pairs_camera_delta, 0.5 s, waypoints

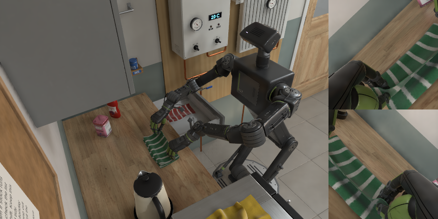R -36 131 1530, -10 87 49, -76 25 -60, 0, tips 16 44 122, 21 58 126, 4 57 125, -13 52 122, -27 54 110. L 48 243 1383, -15 80 57, 97 0 26, 0, tips 17 -45 122, 22 -58 126, 4 -54 124, -13 -50 122, -28 -53 109. Base. Camera 2002, -9 -78 -62

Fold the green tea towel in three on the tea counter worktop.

R: position x=+7 y=+0 z=+4 rotation rx=+2.6 ry=+1.2 rz=-3.2 thumb thumb_x=+2 thumb_y=+19 thumb_z=-10 index index_x=-1 index_y=-17 index_z=-7 middle middle_x=+0 middle_y=-7 middle_z=-3 ring ring_x=+0 ring_y=+0 ring_z=+0 little little_x=+0 little_y=+0 little_z=+0 | L: position x=+5 y=+0 z=+4 rotation rx=+0.7 ry=+2.9 rz=-3.1 thumb thumb_x=+1 thumb_y=-18 thumb_z=-9 index index_x=-2 index_y=+17 index_z=-7 middle middle_x=+0 middle_y=+4 middle_z=-2 little little_x=+0 little_y=+0 little_z=+0 | base forward=+0 left=+0 turn_left=+0.0
